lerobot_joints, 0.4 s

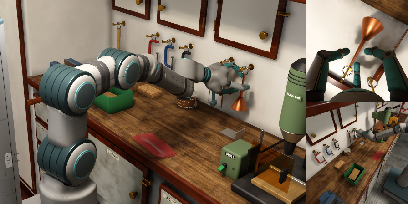R joints 76 4 73 43 -107 29 29, 117 -851 181, -25 -92 -31, 97 -26 0, 51, tips 0 -36 179, 30 18 178, -31 18 179. Camera -757 428 758, 67 -62 -41, -66 -75 5
{"j1.pos": 76.2, "j2.pos": 3.8, "j3.pos": 72.6, "j4.pos": 43.5, "j5.pos": -107.4, "j6.pos": 28.9, "j7.pos": 29.3, "grip.pos": 28, "thumb_x.pos": 0.0, "thumb_y.pos": -35.6, "thumb_z.pos": 178.8, "index_x.pos": 30.3, "index_y.pos": 17.7, "index_z.pos": 178.5, "middle_x.pos": -30.6, "middle_y.pos": 17.9, "middle_z.pos": 178.6}

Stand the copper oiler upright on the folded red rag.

{"j1.pos": 76.3, "j2.pos": 4.2, "j3.pos": 72.5, "j4.pos": 43.1, "j5.pos": -107.7, "j6.pos": 28.7, "j7.pos": 29.4, "grip.pos": 23, "thumb_x.pos": 0.0, "thumb_y.pos": -30.6, "thumb_z.pos": 178.8, "index_x.pos": 27.3, "index_y.pos": 15.7, "index_z.pos": 178.5, "middle_x.pos": -26.6, "middle_y.pos": 15.9, "middle_z.pos": 178.6}
